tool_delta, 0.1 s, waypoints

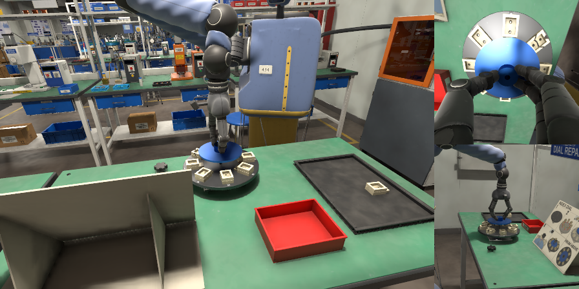R -3 339 664, 0 100 0, -18 0 98, 27, tips 0 -25 175, 15 25 178, -15 25 178. Camera 473, -2 46 89, 100 4 0

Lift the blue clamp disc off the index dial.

R500500493500500500485t500524490i500480493m500481493
